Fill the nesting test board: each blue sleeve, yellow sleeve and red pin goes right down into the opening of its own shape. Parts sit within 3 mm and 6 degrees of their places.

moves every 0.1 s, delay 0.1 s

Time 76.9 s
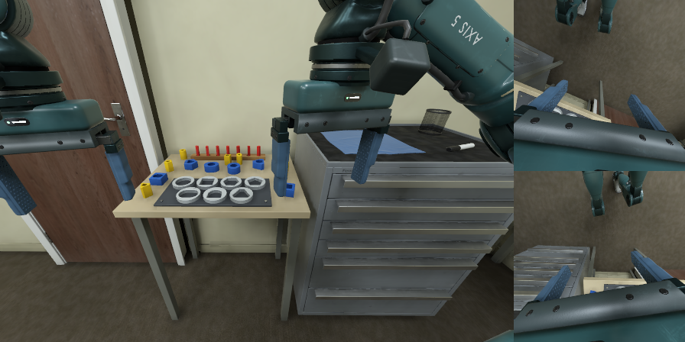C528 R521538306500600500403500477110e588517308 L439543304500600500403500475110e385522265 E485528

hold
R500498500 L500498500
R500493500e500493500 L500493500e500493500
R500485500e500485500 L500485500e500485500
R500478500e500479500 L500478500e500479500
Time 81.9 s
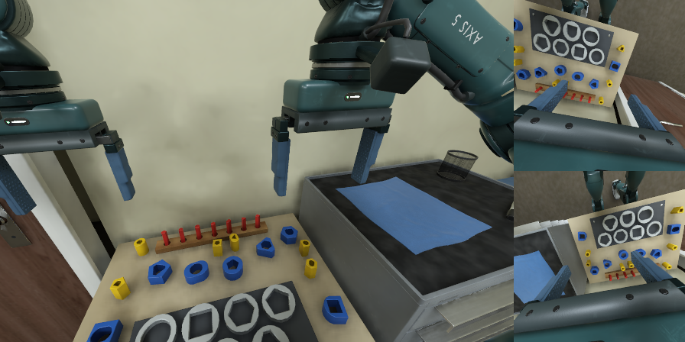C528 R521538306500600500403500477110e588517308 L438543304500600500403500475110e385522265 E485528

hold
E510512
E529535
E550559
E558570
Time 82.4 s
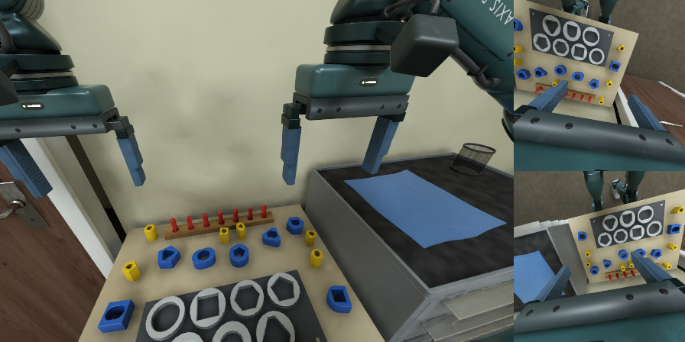C530 R524537305500600500402500480110e591516305 L441542307500600500402500479110e386521269 E487531

E547557
hold
hold
hold
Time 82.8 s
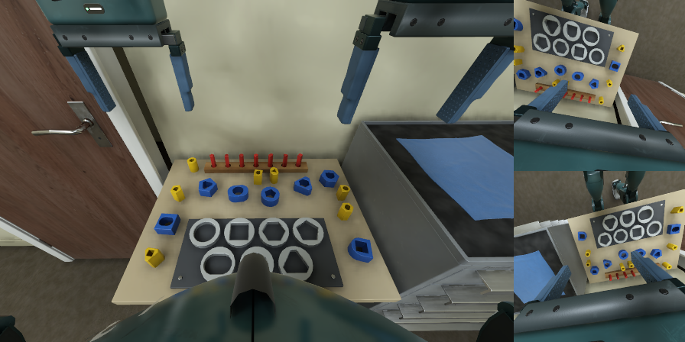C545 R539531300500600500400500501110e605511286 L459536318500600500400500499110e397515293 E499545

hold
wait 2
R501500500500500500460 L501500500500500500462
R504499500500501500460 L503499501
R510500500500503500460e509499491 L508499504e505492500
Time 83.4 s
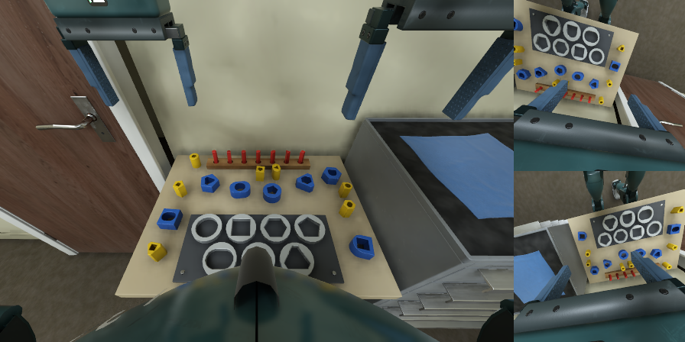C546 R540531299500600500400500502106e606510284 L460536319500600500400500501107e398515294 E500546

R525506501500507500465e522499476 L520504510e513483501
R539516501500510500500e533503462 L533512515e522478504
R547531502500512501500e538514456 L545528521e531486512
R547545502499512501500e536528459 L551542525500499500500e539501521
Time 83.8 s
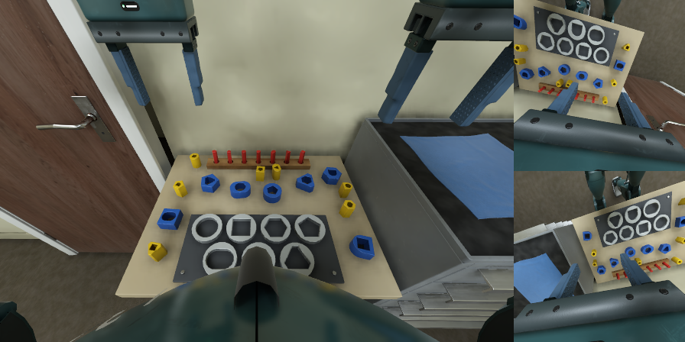C546 R550534300500600500401500511070e615511275 L468538323500600500400500501072e404509295 E500546

R534552502499509500500e527532470 L553550527
R520553501500505500500 L554551527
R508552500 L554551526
R502552500500501500500 L552552525501499499500
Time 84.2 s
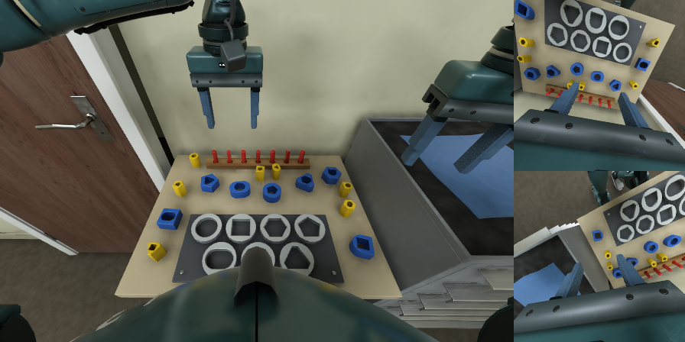C546 R565554300500600500403500525062e626523261 L491557334499600499400499500072e423512305 E500546

R500553500 L544553521
R500552500 L534552516
R500552500 L521551510
R500552500 L510552505
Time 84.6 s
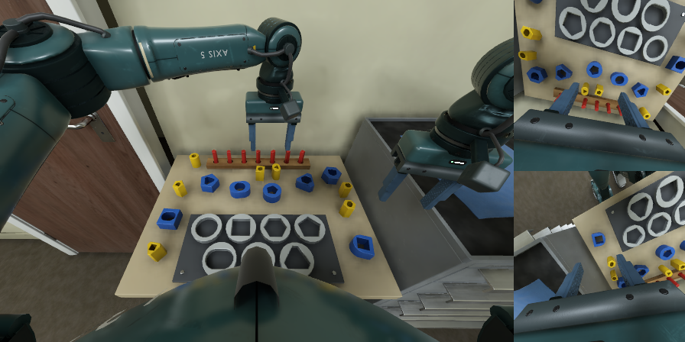C546 R566577300500600500403500525062e629532258 L509579342499600500400499499072e442524311 E500546

R499552500 L503552502
R500552500 L501551500500500499500
R500551500 L500550499
R500548500e497510507 L500546500
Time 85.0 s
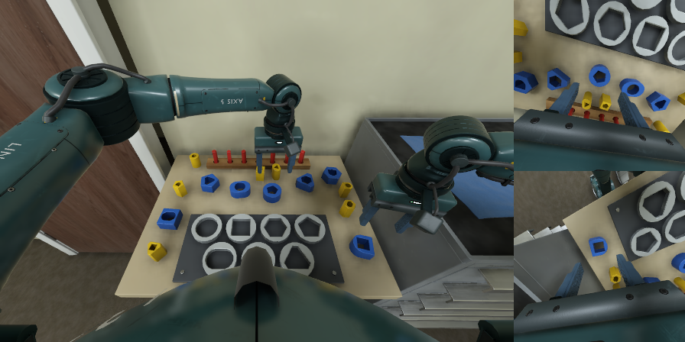C546 R566600300499600500403500525062e629538259 L512601344500600500400500499072e445536312 E500546

R500535500501501499500 L500534500
R501521500 L500520500
R500509500500500500500 L500508500
hold
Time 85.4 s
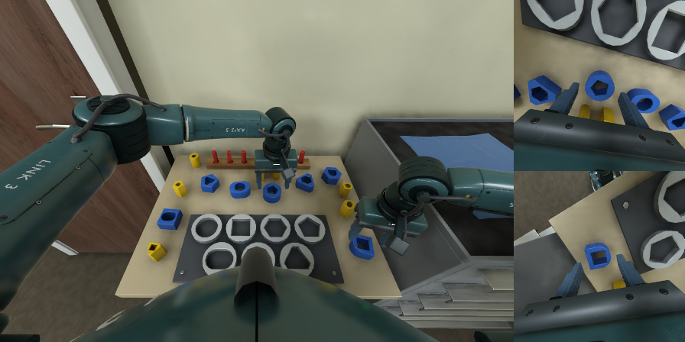C546 R566616300500600500403500526062e628542261 L512617344500600500400500499072e446544312 E500546

L500500500
hold
L500501500
L499506501501502500500
L498511502501503500500
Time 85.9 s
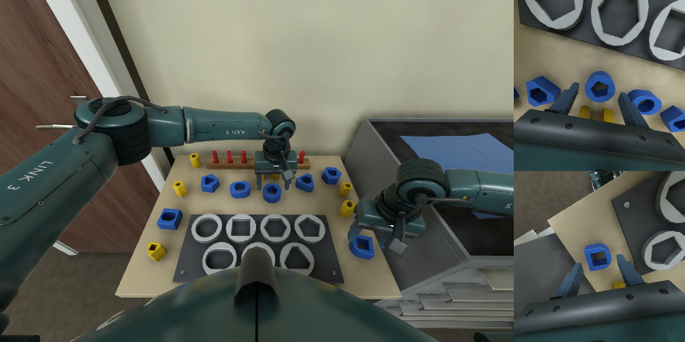C546 R566617300500600500403500525062e628542262 L512617344500600500400500499072e446545312 E500546

L498514501500503500500
L500513500500501500500
L501510500
L500506500
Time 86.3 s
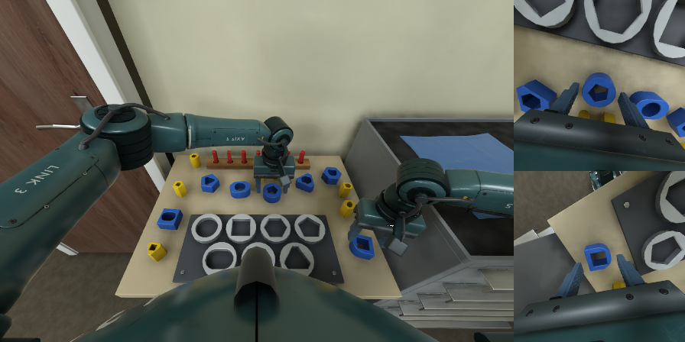C546 R566617300500600500403500525062e628542262 L511623344500600501400500502072e447547312 E500546

hold
L500501500
hold
L500500500500500500460
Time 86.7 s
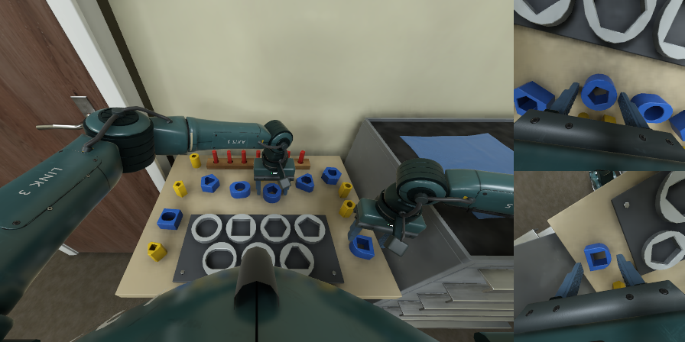C546 R566617300500600500403500525062e628542262 L511624344500600501400500502072e447548312 E500546

L500500500500500500460
L500500500500500500460
L500500500500500500460
L500500500500500500490
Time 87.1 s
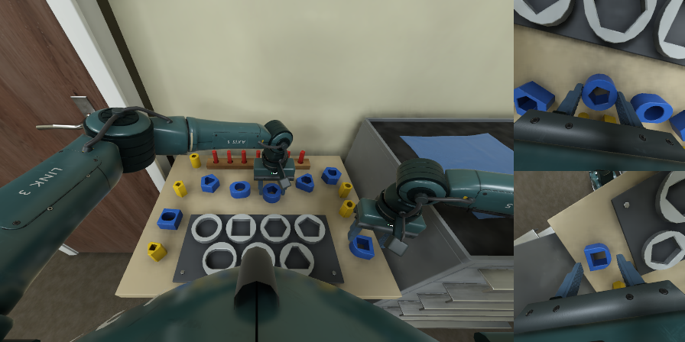C546 R566617300500600500403500525062e628542262 L511624344500600501400500502058e447548312 E500546

L500500500500500500490
L500500500500500500490
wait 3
L499497499
L497492498
L490484494500499500500
L479475487500498500500
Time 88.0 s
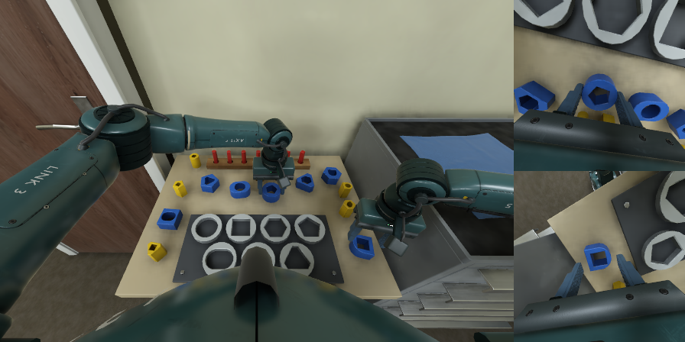C546 R566617300500600500403500525062e628542262 L510622343500600501400500502058e446547312 E500546

R500500500 L468475479500497500500
L459483473499496500500
L454493470499495500500
L451498469499495500500
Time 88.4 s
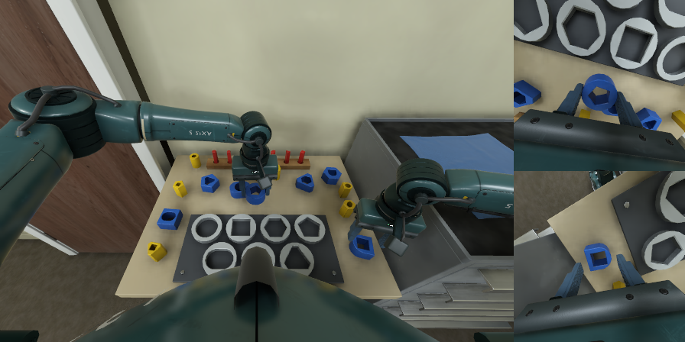C546 R566617300500600500403500525062e628542262 L496614334500600501400500497058e430540312 E500546

L451500468499494500500
L452501468499495501500
L455502470499495501500
L461504475500496500500
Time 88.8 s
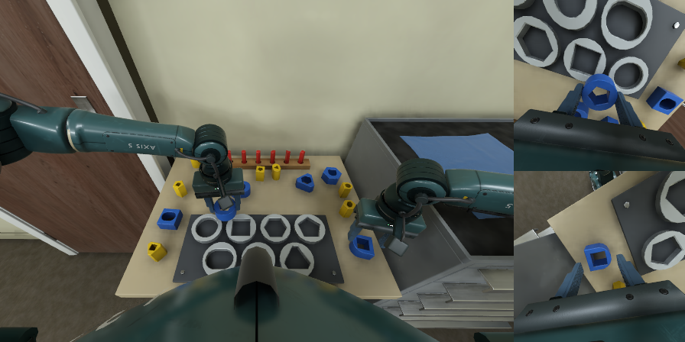C546 R566617300500600500403500525062e628542262 L475613321500600501401500490058e408538305 E500546

L472507482500497500500
L484509489
L493507495
hold
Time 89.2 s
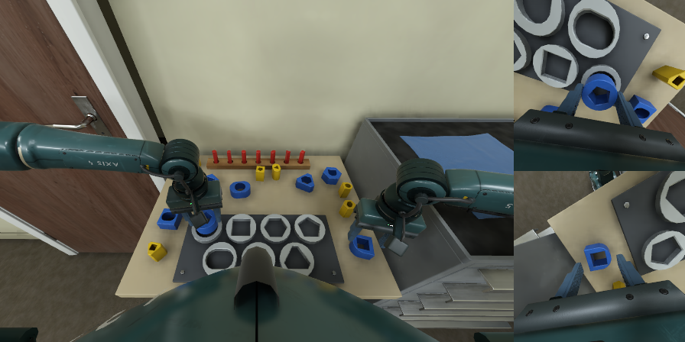C546 R566617300500600500403500525062e628542262 L465616314500600501401501486058e396539298 E500546

L500501500
hold
hold
L500501500
L499502501
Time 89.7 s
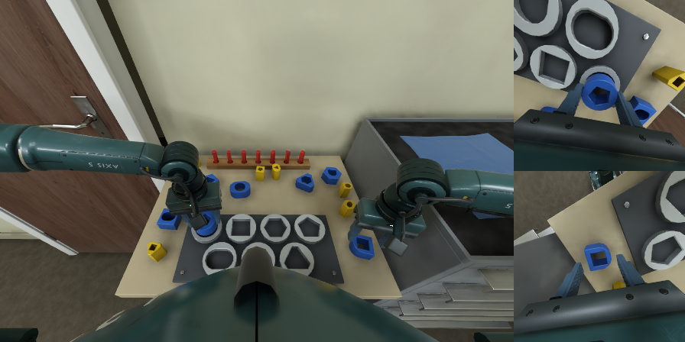C546 R566617300500600500403500525062e628542262 L465617314500600501401500486058e395539298 E500546

L499504501
L500505500
L500505500
L500505500
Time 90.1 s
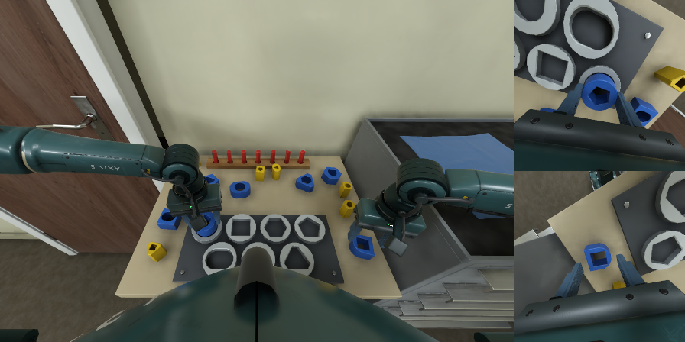C546 R566617300500600500403500525062e628542262 L465619315500600501401500486058e395540298 E500546

L500505500
L500504500
hold
hold
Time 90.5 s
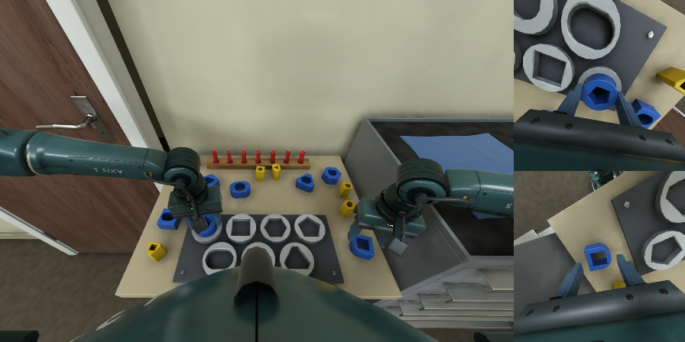C546 R566617300500600500403500525062e628542262 L465621315500600501401500486058e396541298 E500546

R501507500 L500503500
R501515500501500499500 L500507500
R501518500 L500506500
R500515500 L500502500499500501515
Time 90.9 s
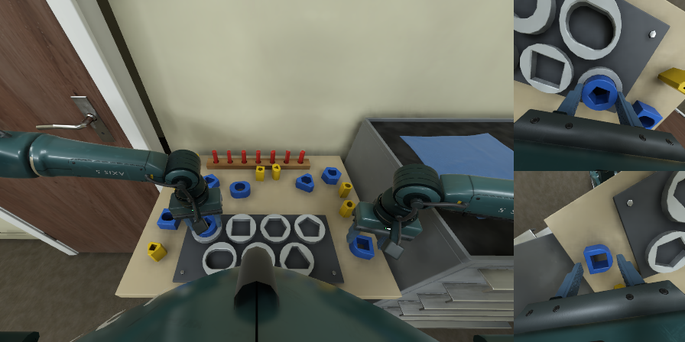C546 R566621300501600501403500525062e628543262 L465622315500600501401500486058e396542298 E500546

R500511500 L500501500499500500511
R500507500500500500460 L500501500500500500500
R500503500500500500460
R500501500500500500460
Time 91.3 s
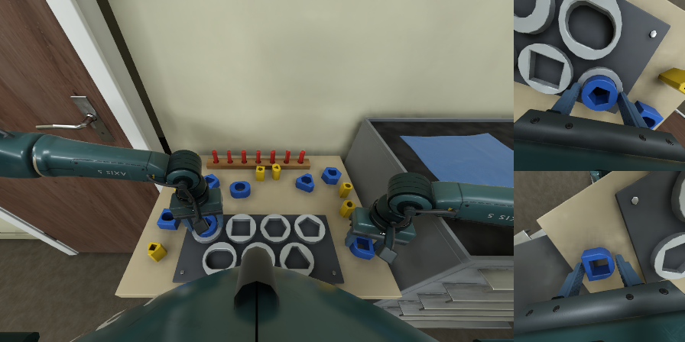C546 R566625300501600501403500525053e627545263 L465623315500600500401500486069e396542298 E500546

R500501500500500500460
R500500500500500500490 L500499500
R500500500500500500490 L500494500
R500500500500500500490 L501488501500499500500
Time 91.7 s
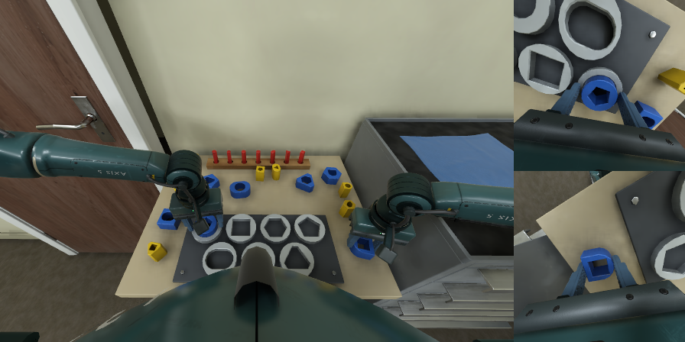C546 R566625300501600501403501525047e627545263 L465622315500600501401500486069e396542298 E500546

L502483503500495500500
L505482508500490500500e505489503
R498496500 L511488518500477500500e511494508
R495489500500503500500 L517496527499463500491e519499513
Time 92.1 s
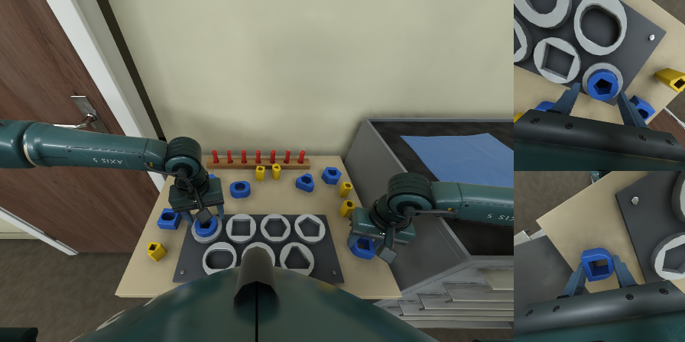C546 R566625300501600501403501525046e627545263 L466615317500600501403500475069e397539299 E500546

R484479499500509500500 L522500534499453500500
R472474497500516500500 L525500539500448500500
R459480495500524500500 L525500541500445500500
R450489494500530500500e471501546 L525500540500445499500
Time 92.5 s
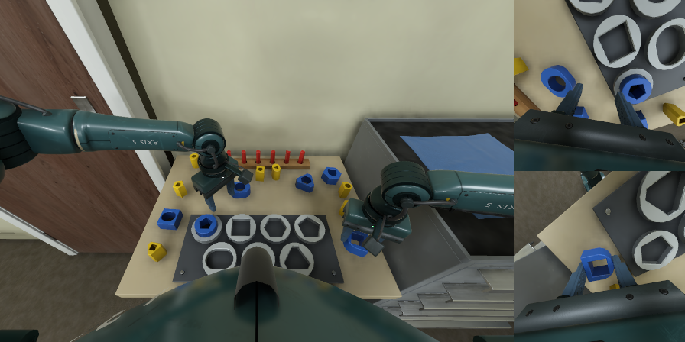C546 R557616300501600501409500542047e625544268 L476615332499600500443499418060e407540305 E500546

R446496493500532500500e461503551 L523502536501452499500
R444499494501533500500 L518506529501460500500
R444500494501534500500 L512508519500474500500
R444500494500534500500 L506508510501486500500
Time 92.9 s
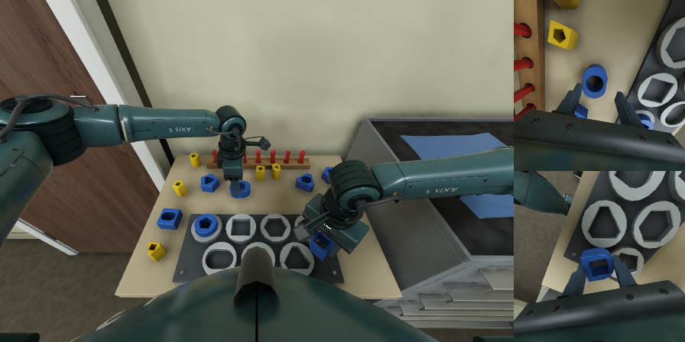C546 R533614297501600501438500579047e610545289 L485616346500600500506500400060e421543310 E500546

R444500493500533500500 L502506504501495500500
R445501493501533500500
R452503495501529501500
R461506496501523501500
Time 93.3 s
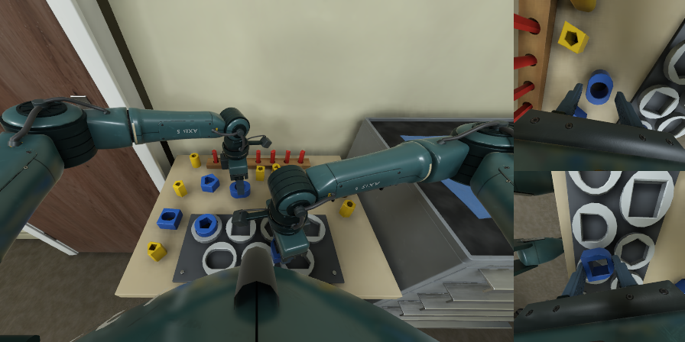C546 R509614294501600500482500598047e587551304 L486618347500600500513500401060e424544311 E500546

R475508497501515500500
R487508499500508500500
R496505500500503501500
hold
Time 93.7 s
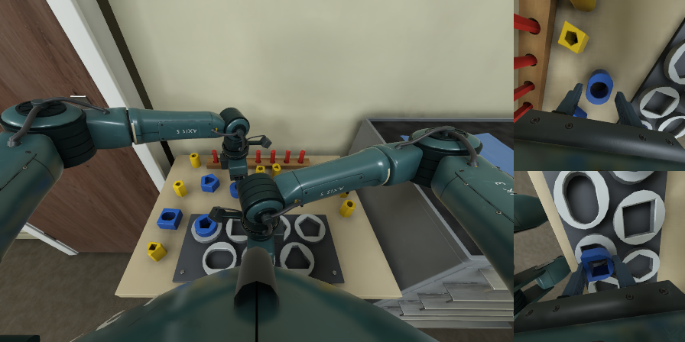C546 R500617293501600500502500600046e574555308 L486618348500600500513500401060e424544311 E500546

R500500500
hold
R500500500
R499501498
R498502496500501501500
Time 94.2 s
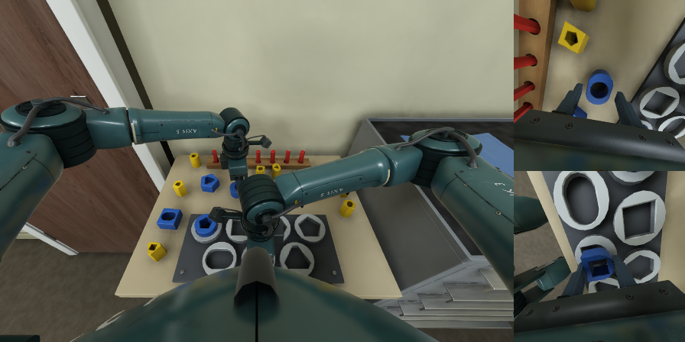C546 R500618293500600500502500600046e574556307 L486618348500600500513500401060e424544311 E500546

R497503496
R498504498
R499505500
R500505500
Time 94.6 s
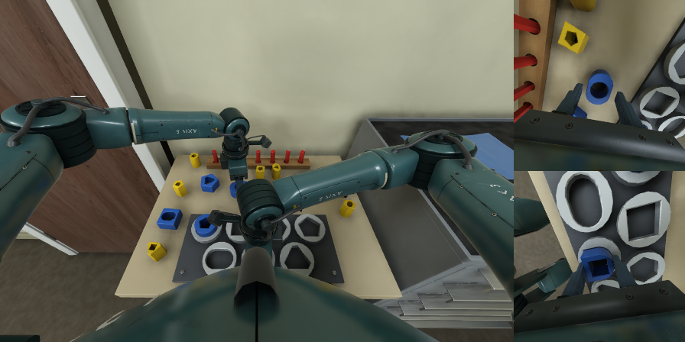C546 R499619292499600500503500600046e573557307 L486618348500600500513500401060e424544311 E500546

R501504500
hold
R500500500
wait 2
R500503500 L500506500
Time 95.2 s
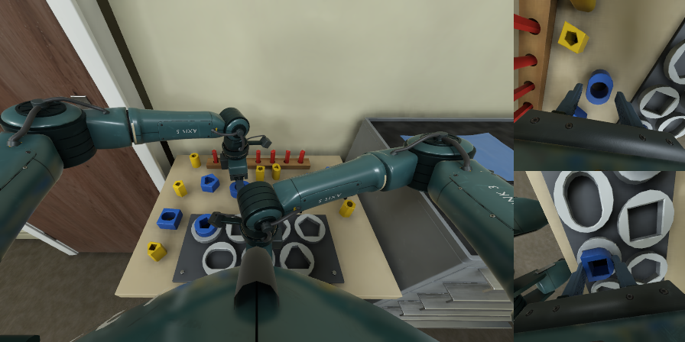C546 R499620292499600500503500600046e574558307 L486618348500600500513500401060e424544311 E500546

R500507500 L500514500
R500506500 L500515500
R500502500500500500515 L500511499500500501460
R500501500500500500513 L500506499500500501460
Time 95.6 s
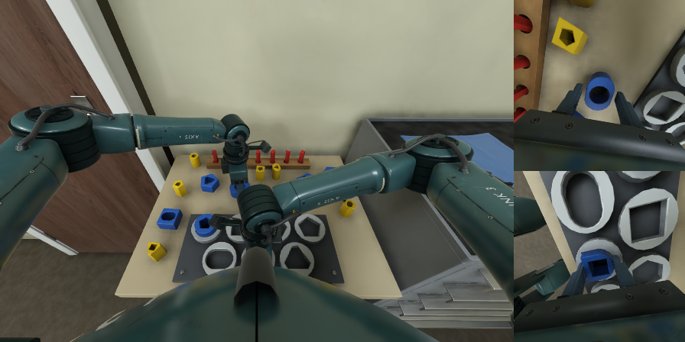C546 R499622292499600500503500600046e573559307 L486623348500600500513500401060e424547311 E500546

L500502500500500500460
L500500501500500500460
L500500500500500500490
L500500500500500500490
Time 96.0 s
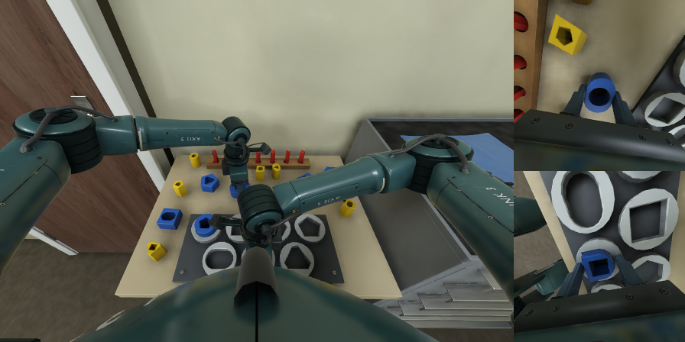C546 R499622292499600500503500600059e574559307 L486624348499600500513500401046e425547311 E500546

L500500500500500500490
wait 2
R500497500
R500491500
R505477502 L500496498
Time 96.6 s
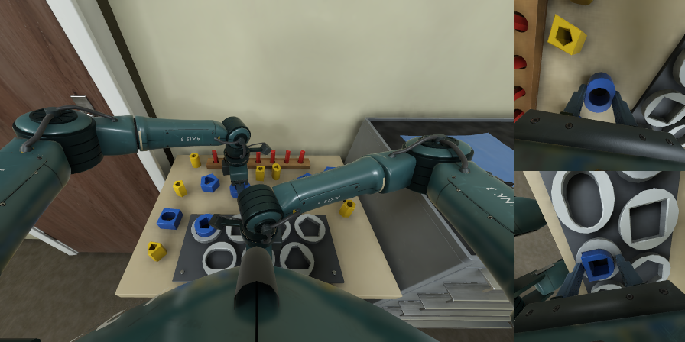C546 R499622292499600500503500600059e574558307 L486624347499600500513500401046e425547311 E500546

R511464505e512477501 L499491495500501500500
R525458509e529470497 L497480485
R539457513 L495470473500502500500e481478496
R550466517 L493472459500503500500
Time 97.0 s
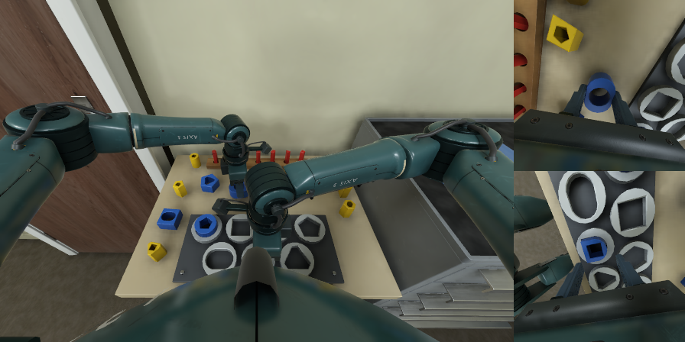C546 R504609294499600500503500600059e580550307 L486620344499600500512500401046e422545310 E500546

R556478519 L492480449499504500500
R558490520 L490491444499504500500
R557496520 L490497443499504500500
R552502518 L490500442499504500500
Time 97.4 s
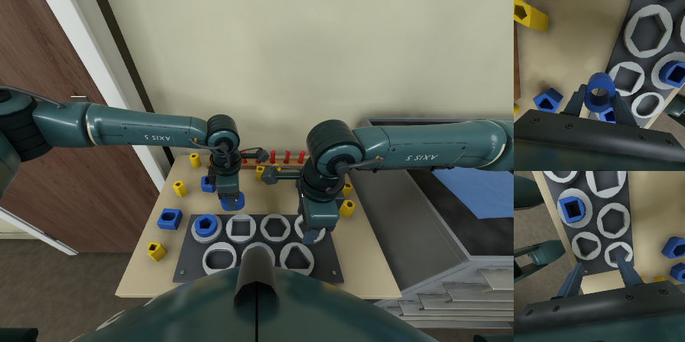C546 R527599302499600501503499600059e604543295 L482611325500600501507501400046e412538307 E500546

R545505516 L490501443499504500500e486498493
R531508511 L491507450499503500500e493500496
R517509506 L493513458499503500500
R506507503 L495514471
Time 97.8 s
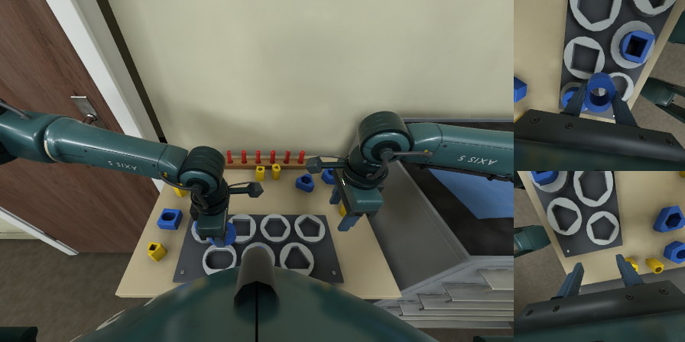C546 R546601308500600501502499600059e617543281 L478613302500600501502501400046e406538304 E500546

L497511484500501500500
L499506494
R500500500
hold
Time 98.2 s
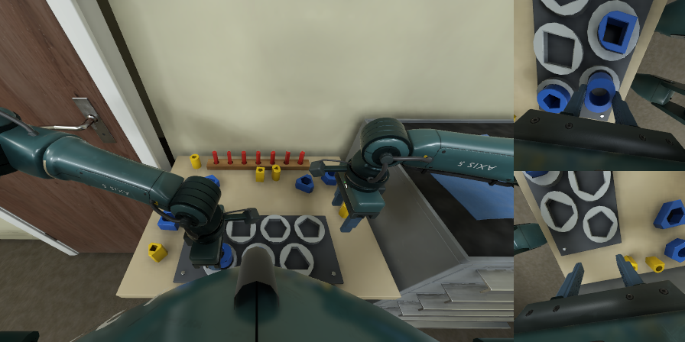C546 R548603309500600501502499600059e618544280 L476618293500600500499500400046e405542304 E500546

L500500500
hold
L500501501
L500503501499501500500
L499504501
L499505500
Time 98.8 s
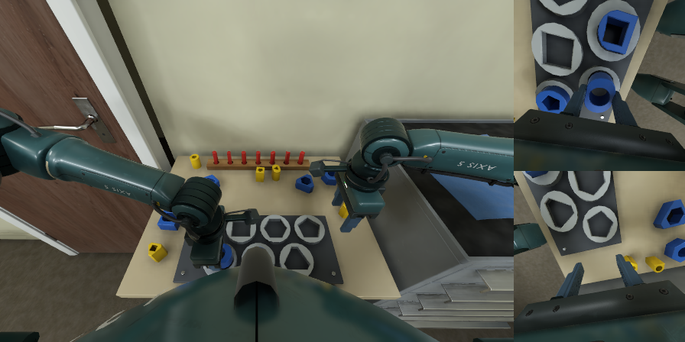C546 R548603309500600501502499600059e618544280 L476619293500600499499499400046e405542304 E500546

L500506500
L500506500
L500505500
hold
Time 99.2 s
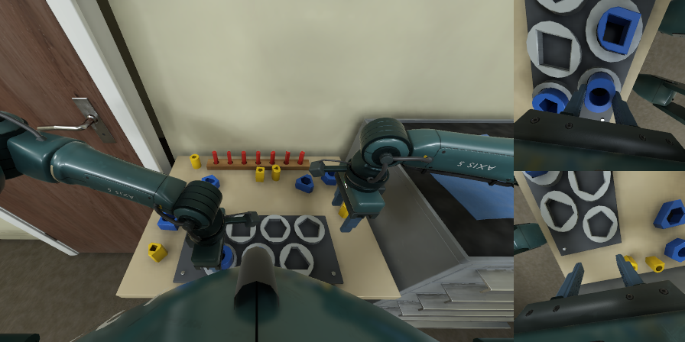C546 R548603309500600501502499600059e618544280 L476621293500600499498499400046e405544304 E500546

hold
hold
R499499503500501500508 L499504500
R498498509500503500500 L499507500
R496498522500507500500 L499506501
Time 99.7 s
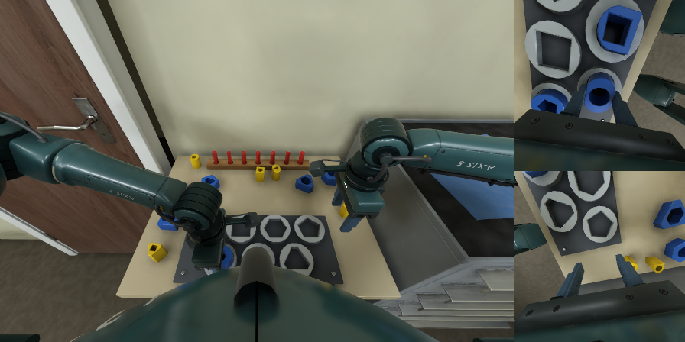C546 R548603310500600501503499600063e618544280 L476622293500600500499500400046e406545304 E500546

R494500536500511500500 L499503501500500501514
R492503548500515500500 L499502501500500500511
R491507555500518500500
R490516559500519501500
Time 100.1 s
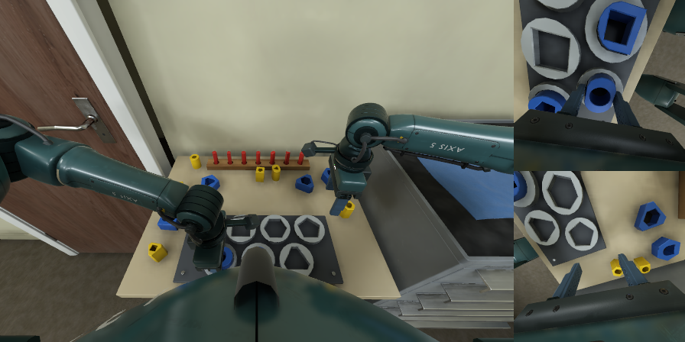C546 R546603321500600500515500599067e612545287 L476624294499600500499500400051e406545304 E500546

R490526559501518501500 L501499500
R491532552501516500500 L501494500
R493532542501513500500 L500488500
R496524528501509500500 L498483505500497500500
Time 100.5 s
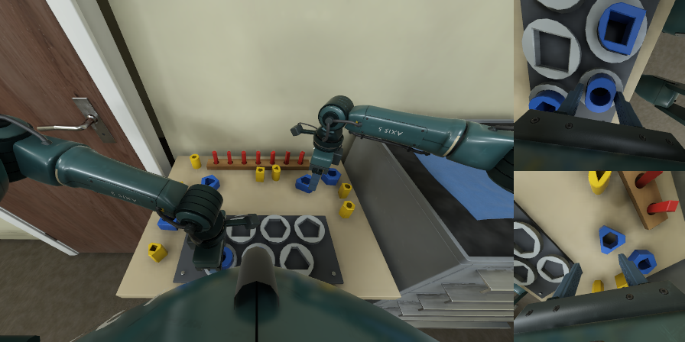C546 R542613347499600499543501590067e599550297 L476623293500600500499500400057e406545304 E500546

R498514515501505500500 L496481513500493500500
R499506506 L492487528500486500500
R500503501 L488495542500479501515
L486500553500473501500e492497496
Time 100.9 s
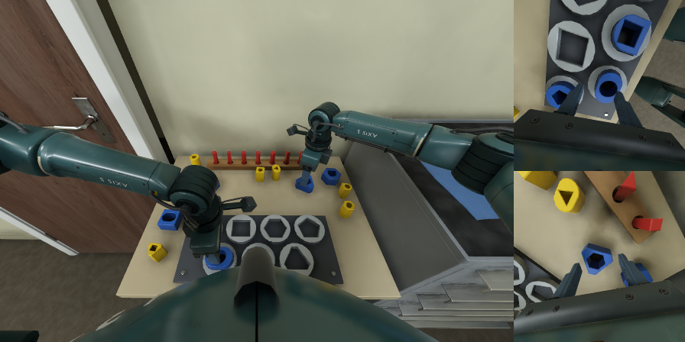C546 R540620355499600499551501586067e593553301 L474616300500600500509500400057e402541302 E500546

L485500557500471500500e494498497
L484500559501470500500e498499499
L483500559501470500500e503501502
L484500559501470500500
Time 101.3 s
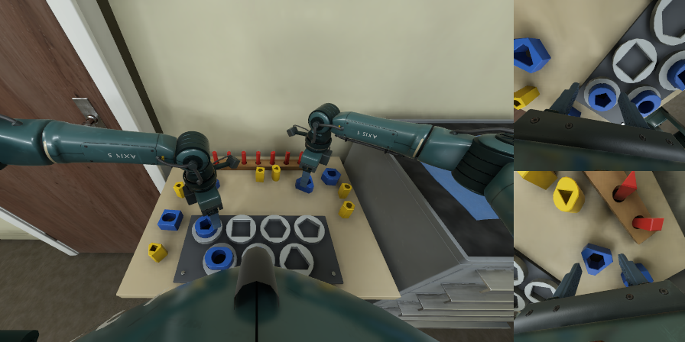C546 R540620355499600500551501586067e593553301 L468616323500600499549500413072e400540301 E500546

L485500557501471501500
L486503550500474501500
L488506542500479500500
L492508527501486500500
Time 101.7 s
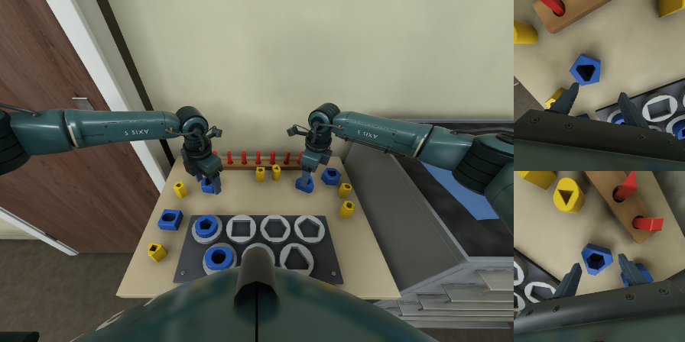C546 R540620355499600500551500586067e593553301 L462616345499600500578500438072e405542303 E500546

L496509514501493501500
hold
L500503501501500500500
hold
